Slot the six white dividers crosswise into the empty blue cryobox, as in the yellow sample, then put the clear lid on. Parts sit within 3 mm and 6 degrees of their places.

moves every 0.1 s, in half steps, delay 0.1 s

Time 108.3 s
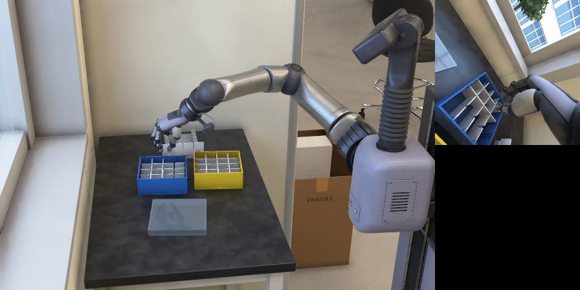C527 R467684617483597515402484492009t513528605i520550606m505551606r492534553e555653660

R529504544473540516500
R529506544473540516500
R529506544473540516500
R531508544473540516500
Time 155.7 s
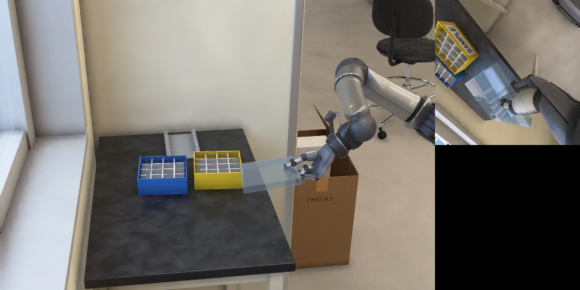C527 R545681579401504489504600500000t513536604i520549604m505546605r492536547e596647653

hold
hold
B505502500
B515506500
B526510500
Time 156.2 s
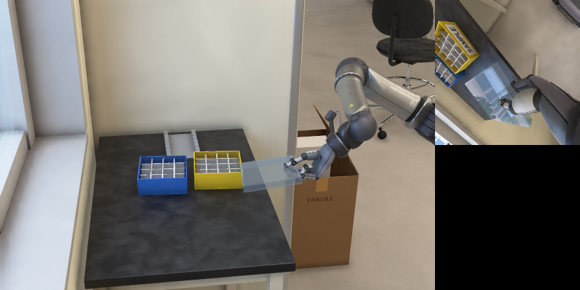C527 R545680579401503489503600500000t513536604i520549604m505546605r492536547e596647653

Rt500515493m500489494 B535513500
B544516500
B551519500
B556522500
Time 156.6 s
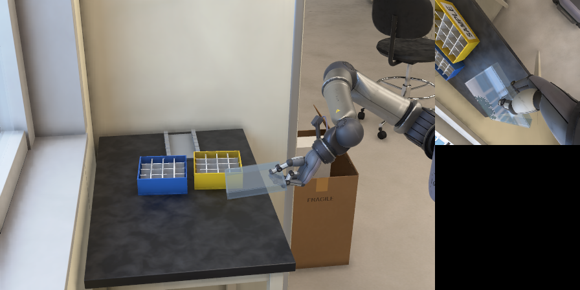C527 R533680569401503489503600500000t513536604i520549604m506546605r492536547e584647643

B560524500
B563524500
B563524500
R500498500 B561523500
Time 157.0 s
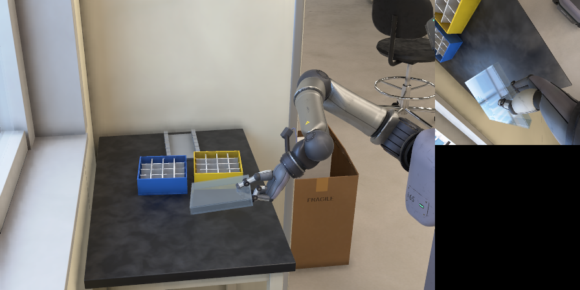C527 R512680551401504489504600501000t514536604i520549604m507546605r492536547e563647626

B557522500
B552520501
B545517501
B537514500
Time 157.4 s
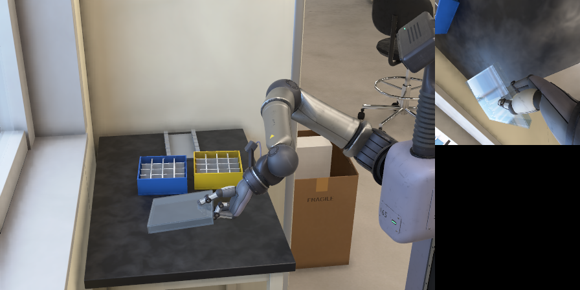C527 R491680534401504489504600501000t514536604i520549604m507546605r492536547e542647609

B527510500
B517507500
hold
hold
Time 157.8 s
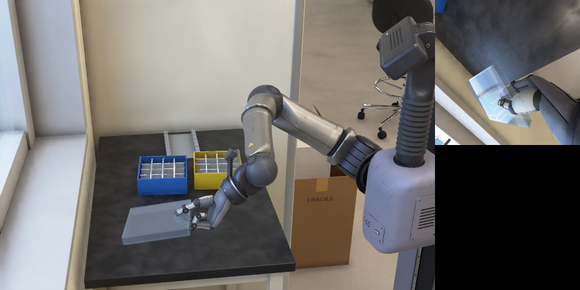C527 R481680526401504489504600501000t514536604i520549604m507546605r492536547e532646600

hold
hold
hold
hold
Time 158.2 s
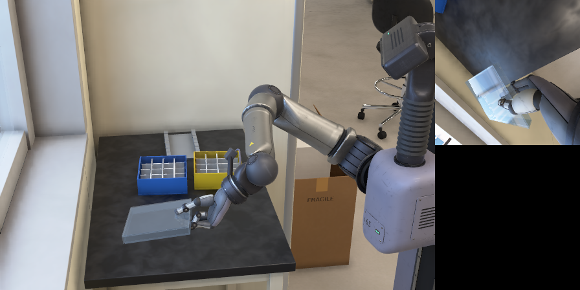C527 R481680526401504489504600500000t514536604i520549604m507546605r492536547e532647600

hold
R501498512500508500500
R496496524502518500500
R491496543502532500500
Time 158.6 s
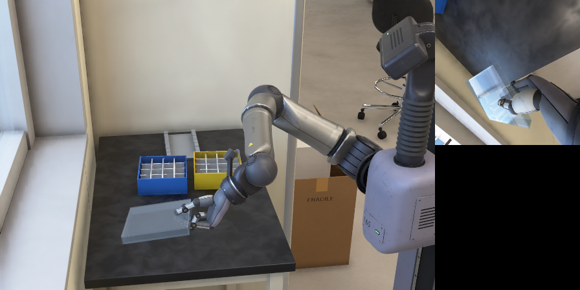C527 R481680527401504491504600500000t514536604i520549604m507546605r492536547e532647600

R488494557504542500500i500498499m497488493
R487494565504548500500e502496494
R485494569504550500500e500498494
R485494571504552500500t500515494i499496499m503492496e498502494
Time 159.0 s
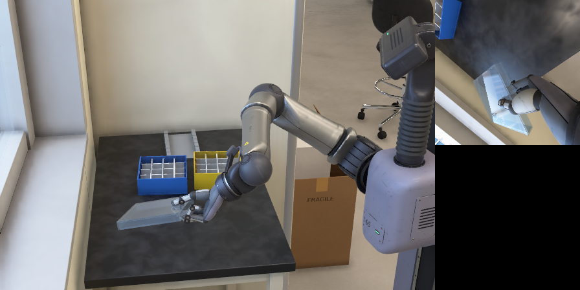C527 R478680536401504512504600501000t513536604i520550605m501543603r492536547e533645599

R483494573504552500500
R483494573506552500500
R483494573506552500500t498515493
R483494573506552500500e503490488
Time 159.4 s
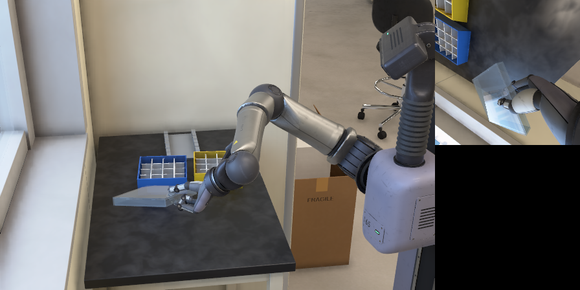C527 R476679547407504536505600502000t514536604i520550605m504545604r492536547e532645599

R483494573504554500500e511480483
R483494573504554500500t496514493e514472477
R481494574504552502500e516470473
R481492574504552502500e516474471
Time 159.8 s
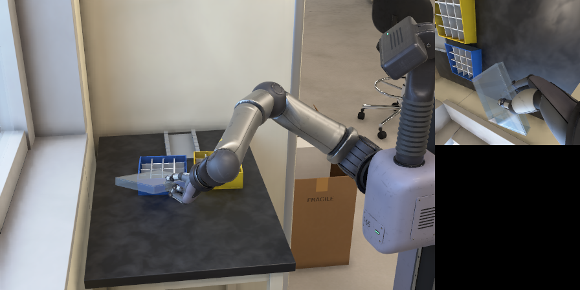C527 R473679561423503564507600503000t514536604i519550605m504545604r492536547e533643597

R481492574504552502500e510484471
R481492576504552500500e506490470
R479494576504552500500e502496466
R479500578504552500500e496504466
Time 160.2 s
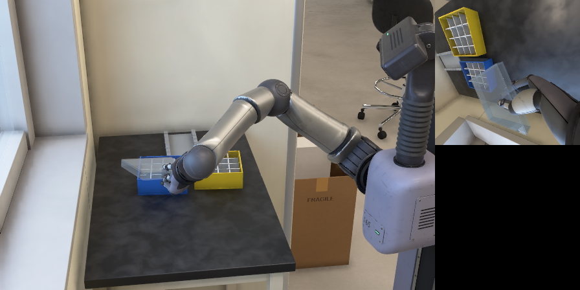C527 R470678574444502583508600503000t514536604i519550605m504545604r492536547e535640592

R478508580504552500500
R478522582504550500500
R480534582504548500500e475542482
R483540569504540502500e475542486
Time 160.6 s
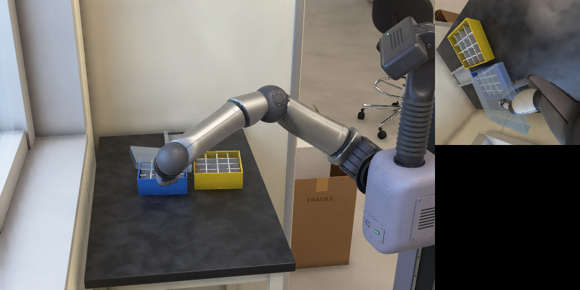C527 R467680587470500595509600503000t514536604i519550605m504545604r492536547e534642588

R488536555504530502500
R492524535
R497512518502508500500t496515494m500491495
hold
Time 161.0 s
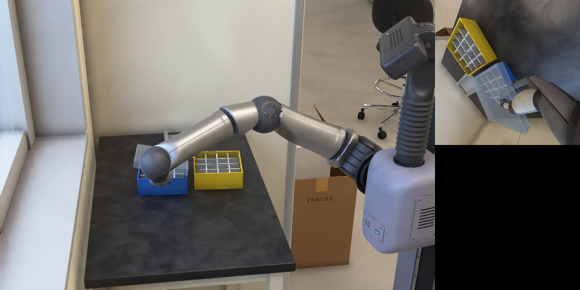C527 R465686596485498599509600503000t514536604i519550605m505545604r492536547e530648586

hold
hold
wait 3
R504496498t495515493
hold
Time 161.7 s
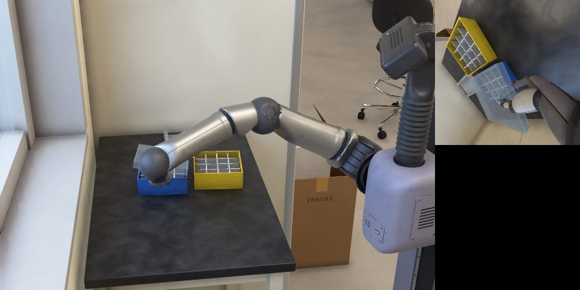C527 R465686597486498599510599503000t513536604i519549605m505545605r492536547e530649586

hold
hold
R504504500504500496500
R504512500507498491500
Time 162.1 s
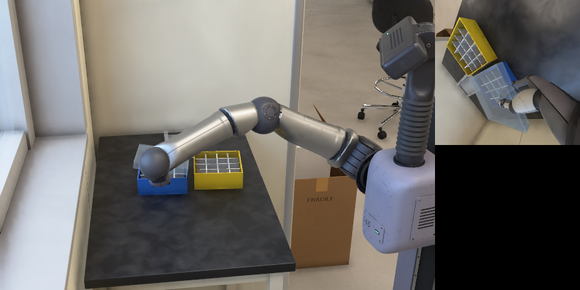C527 R465686597486498599510599503000t513536604i519549605m505545605r492536547e530649586

R504520500509496487500
R504524500511496485500
R504526500513494483500
R504526500513494483500
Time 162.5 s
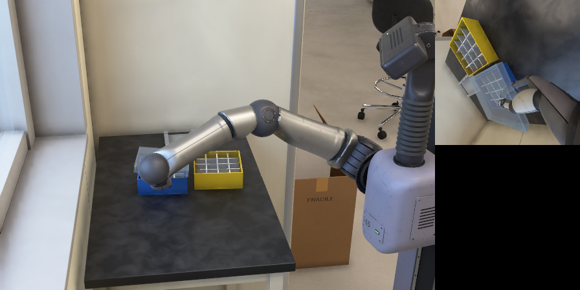C527 R465689597484495599515599507000t513536604i519549605m505545605r492536547e529651585

R504522500511496485500
R504516500509496489500
R504508498506498494500
hold
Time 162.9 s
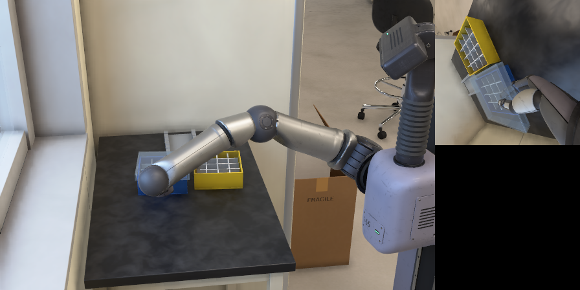C527 R465692597481490598523596514000t513536604i519549605m505545605r492536547e528653583

R502500498
hold
hold
hold
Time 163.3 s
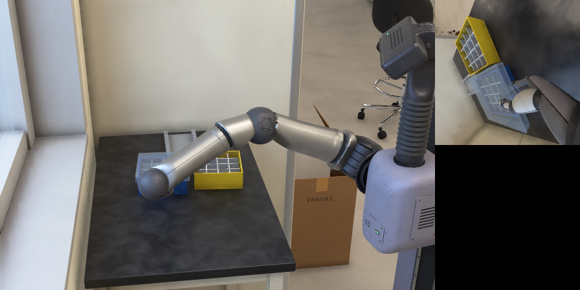C527 R465693597480490597525596515000t513536604i519549605m505545605r492536547e528654583

R502508498500500502500
R502518498
R500524496502502502500
R498524496
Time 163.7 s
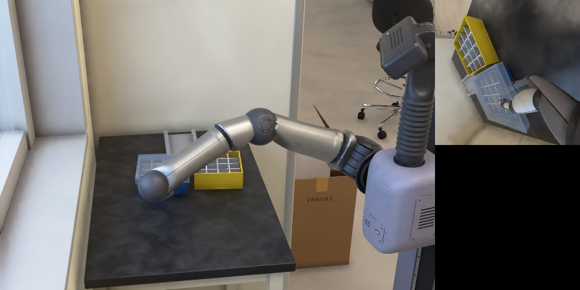C527 R465695597480490598524596515000t513536604i519549605m505545605r492536547e527655583

R498520496504504500500
R500514496t496511495i500498499m499493496
R502510498t499504499i500499500m500498499
Rt500499500i500501500m500501500
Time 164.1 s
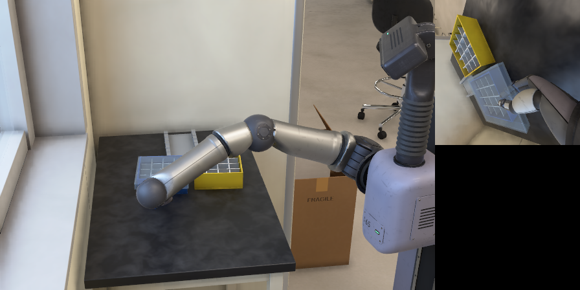C527 R465698596482488598524596517000t513535604i519550604m505545604r492536547e526658581

Rt500498500i500502500m500503500
Rt500498499i500503500m500504500
Rt500497499i500504500m500505500
Rt499488500i500511501m500510501r500499504
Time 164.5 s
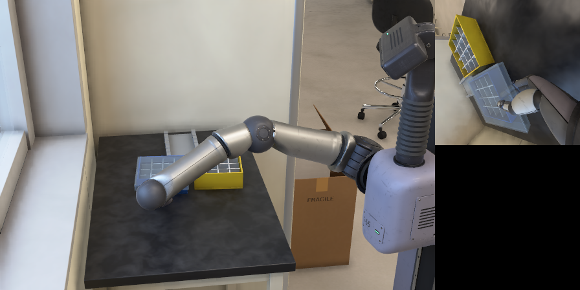C527 R465699596482488598525596517004t513533604i519552605m505548604r492536547e526659581

Ri500512501
Ri500510500r500500505
Rt500496500i500503500r500499505
Ri500499500m500501500
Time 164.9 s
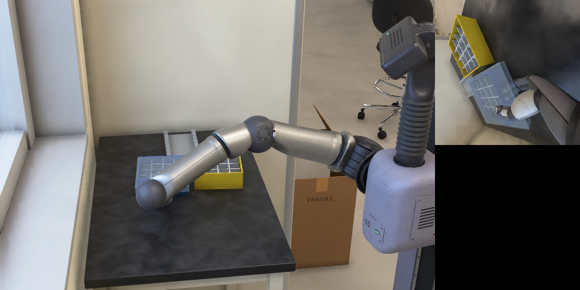C527 R465699596482488598525596516026t512522604i519565605m505557605r492535552e526659581

Rr500499503
hold
Ri501498500
hold
hold
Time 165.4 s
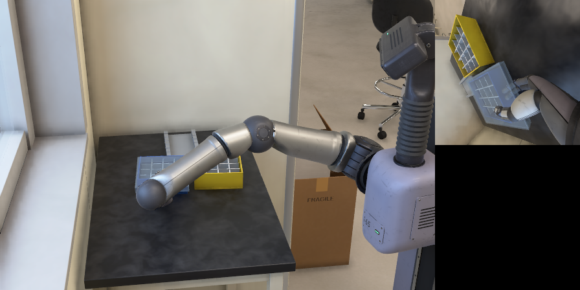C527 R465699596482488598525596516026t512521604i520563605m505557605r492534555e526659581

R502498498494502506500t500499500i500496500m500501500
R502498498489506513500t500497500i500497500m500503500
R502500498481510521500
R502502498474514528500t500496500i500501500m500504500
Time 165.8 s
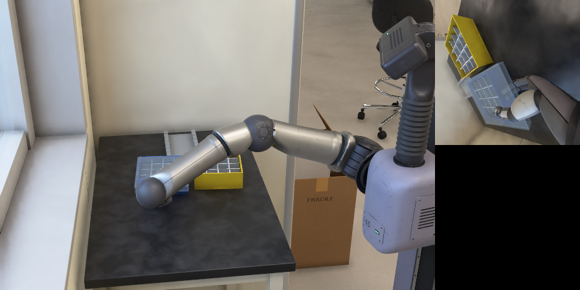C527 R465699596484490598521597513027t512520604i520560605m505559605r492534555e526658581

R502502498470516534500i499502500
R502502498466516534500t500496500i500504500m500504500
R502502496462512525500i500504500e507478546
R503502492455508513500t501497500i500504500m500503500
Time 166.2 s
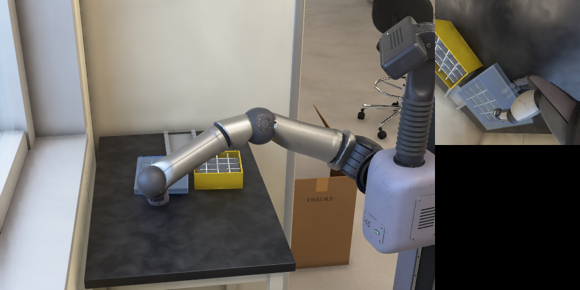C527 R465700596493504600505600496034t512516604i520562606m505563605r492534555e527655585

R503500488450504506500
R503498482448502500500i500502500
R504494472448500498500t500499500
R504490468450500498500
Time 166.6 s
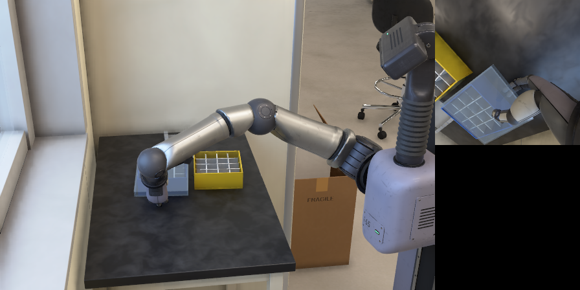C527 R465702594495530595501595470039t513514604i520566606m505565605r492534555e528652592

R504478476454500499500
R503468492460500499500
R501470514472500500500
R500478530482500499500i500499499
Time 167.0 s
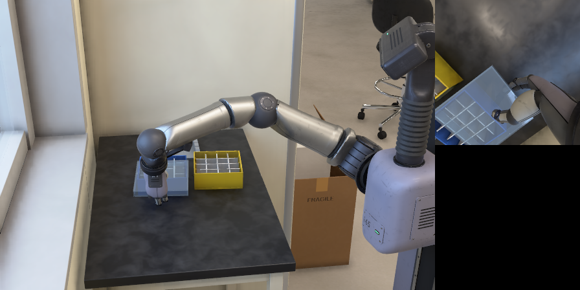C527 R465700591495550586502586450040t513513604i520567606m505565605r492534555e530650598

R499486542
R499490546
R501494542
R501494536
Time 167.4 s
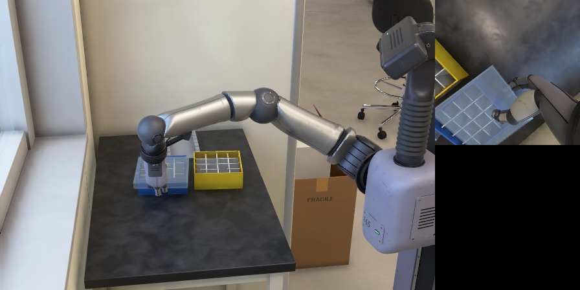C527 R465698597495557582502582443040t513513604i520566605m505565605r492534555e531649603

R502494528i499499501
R502494524
hold
R503496510
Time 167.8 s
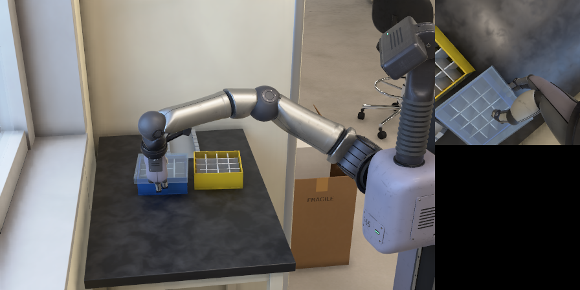C527 R465697602495557582502582443039t513513604i519566605m505565605r492534555e532649606

hold
Ri501500500
hold
hold
R503490482m500501500
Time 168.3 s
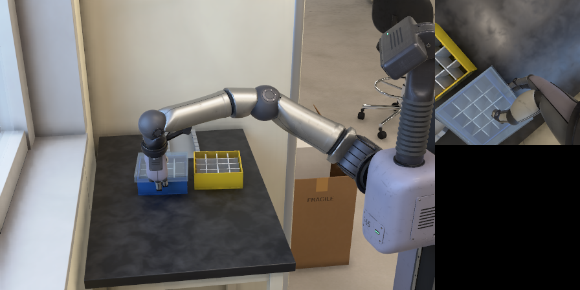C527 R465697603496557582502582443039t513513604i520565606m505565605r492534555e532649606

R510480465t500496500i500504500m500504500e499496488
R529460454t500493500i500508500m500507500e508482495
R551444452t500496500i500504500m500503500
R569430455t500490500i500509500m500509500
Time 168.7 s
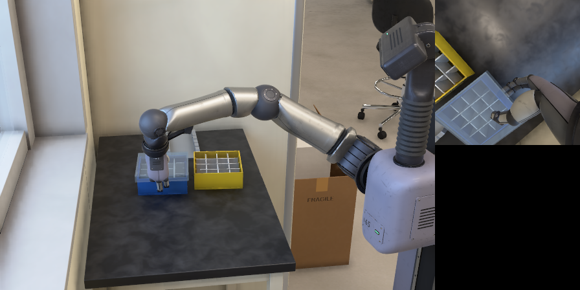C527 R467694598495557582502582443049t513509604i520571606m505570605r492534555e532648605

R579426458t500496500i500503500m500503500
R582426462t500489500i500510500m500511500
R576432467t500496500i500504500m500504500
R562444474t500489500i500510500m500511500
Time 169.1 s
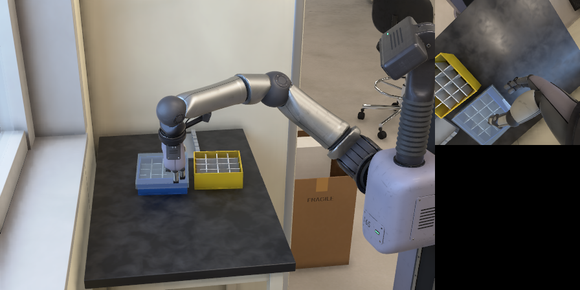C527 R478682591495557582502582443065t513500605i520579606m505578606r492534555e538641608

R547458481t500490499m500510500
R527474488i500506499
Ri500504499
hold
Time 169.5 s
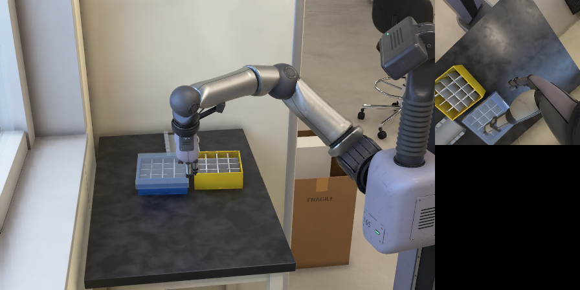C527 R485676589495557582502582443080t512490603i520587605m505589606r492534555e542636610

R504498498
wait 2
R482510501t500505501i500496501m500496499
R462524503t500510501i500491501m500491500
R436542505t500511501i500487501m500489500
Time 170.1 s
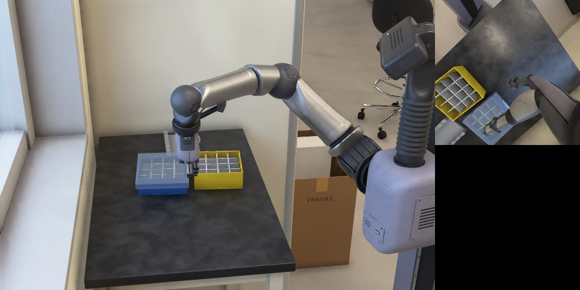C527 R485676589495557582502582443080t512490603i520588605m505588605r492534555e542636610

R420554506t500510500i500488500m500488500
R413560510t500512500i500489500m500488500
R417562512t500512500i500490500m500488500
R437562516t500506500i500499500m500498500e460554471
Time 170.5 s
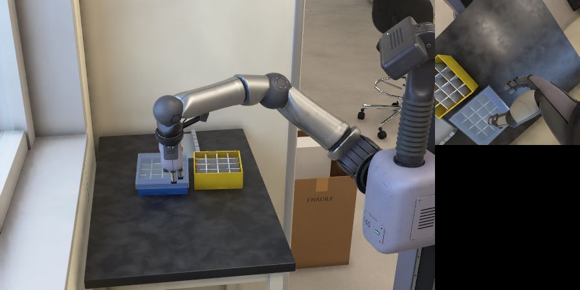C527 R474684590496557582503582443057t513504604i520573606m505574605r492534555e536641604

R461558521t501511499i499496499m500496499r500500498
R482550523500498500500t500501500i500499500m500499500r499500500
R492542527t500507499i499495499m500494499r500500499
R498528526t500498500i500498500m500498500r500500501
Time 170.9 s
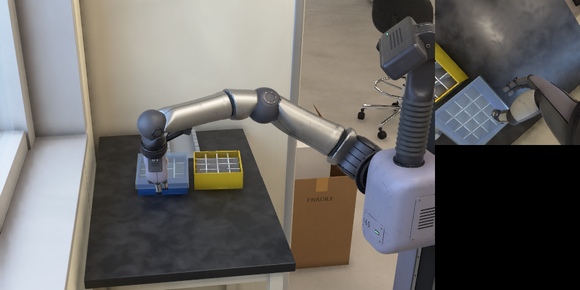C527 R466693593496557582503582443040t513515604i520567605m505568605r492534554e531649600

R500516528t500505500i500498500m500498500
R502504526t500497501i500500501m500500501
R502498524
R502496522
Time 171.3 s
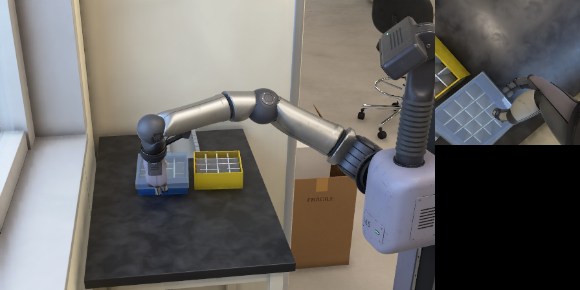C527 R465697597496557582503582443036t513516604i520565605m505565605r492534555e531650603

R501496520
R501496520
R501498518
R501498514
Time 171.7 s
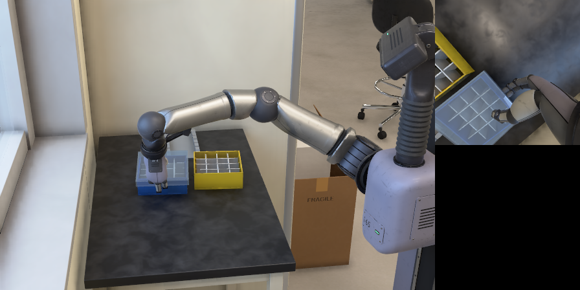C527 R465697601496557582503582443040t513513605i520565606m505565606r492534555e531650605

hold
hold
hold
hold
R505496480i500500499m500500499
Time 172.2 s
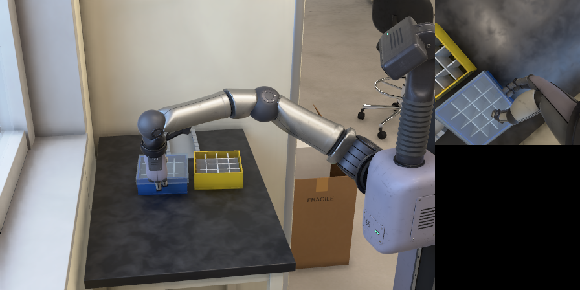C527 R465697602496557582503582443040t513513605i520565606m505566606r492534555e532650606

R509492461500502500500t500497499i500503499m500504499
R532478446t500495500i500506500m500506500
R558460444t500497500i500504500m500504500
R582442446t500491500i500509500m500508500e538452531
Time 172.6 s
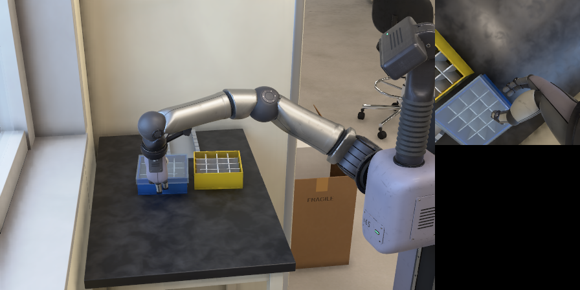C527 R466696598496557582503582443045t513511604i520568605m505569605r492534555e532649604

R597432451t500496500i500503500m500503500e545450539
R603428453t500489500i500510500m500510500
R605426452t500496500i500503500m500503500
R603428455t500490500i500510500m500511500
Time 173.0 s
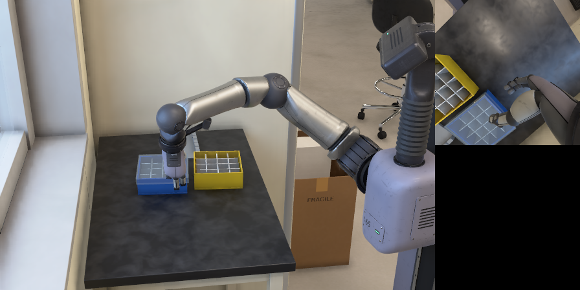C527 R477688591496557582503582443056t513505605i520574605m505574605r492534555e538641609

R597434457t500496500i500505500m500505500
R580446464t500490499i500509499m500510500
R558460474i500506499
R535476483m500505500
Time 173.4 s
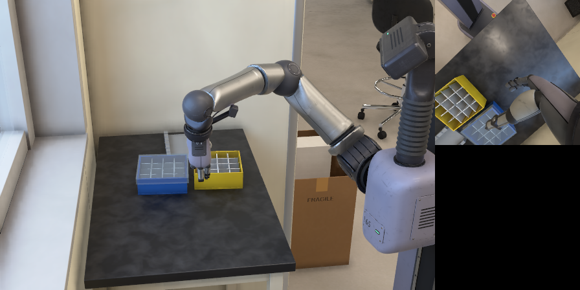C527 R494676584496557582503582443077t512495605i520585605m505584605r492534555e545634612

hold
hold
hold
hold
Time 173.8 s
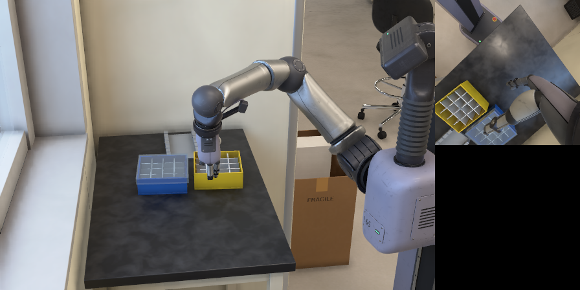C527 R498674582496557582503582443080t512490603i520588605m506589605r492534555e547632612

hold
hold
hold
hold
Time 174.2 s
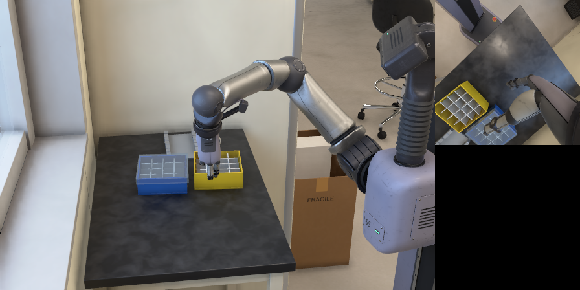C527 R498674582496557582503582443080t512490603i520588605m506589605r492534555e547632612

hold
hold
